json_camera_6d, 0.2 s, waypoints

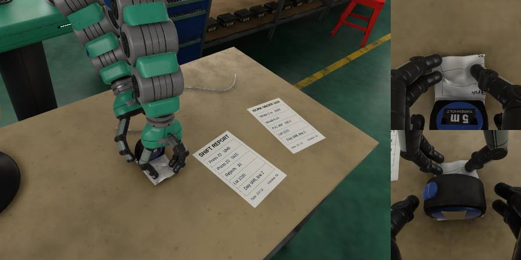R -116 43 747, 37 93 7, -78 35 -52, 93, tips 0 -55 146, 12 54 147, -12 54 147. L -74 94 722, -1 78 62, -85 32 -42, 34, tips 0 26 146, 12 -25 147, -12 -24 146. Camera 602, 14 -70 -70
{"right": {"position": [-0.116, 0.043, 0.747], "rotation": [0.506, -0.141, -0.851, -0.779, 0.349, -0.521], "gripper": 0.093, "thumb": [0.000, -0.055, 0.146], "index": [0.012, 0.054, 0.147], "middle": [-0.012, 0.054, 0.147]}, "left": {"position": [-0.074, 0.094, 0.722], "rotation": [0.529, 0.529, -0.663, -0.848, 0.323, -0.419], "gripper": 0.034, "thumb": [0.000, 0.026, 0.146], "index": [0.012, -0.025, 0.147], "middle": [-0.012, -0.024, 0.146]}}

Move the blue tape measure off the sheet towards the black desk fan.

{"right": {"position": [-0.116, 0.043, 0.747], "rotation": [0.506, -0.141, -0.851, -0.779, 0.349, -0.521], "gripper": 0.093, "thumb": [0.000, -0.056, 0.146], "index": [0.012, 0.055, 0.147], "middle": [-0.012, 0.055, 0.147]}, "left": {"position": [-0.075, 0.099, 0.726], "rotation": [0.532, 0.534, -0.657, -0.847, 0.324, -0.422], "gripper": 0.034, "thumb": [0.000, 0.026, 0.145], "index": [0.012, -0.024, 0.146], "middle": [-0.012, -0.025, 0.146]}}
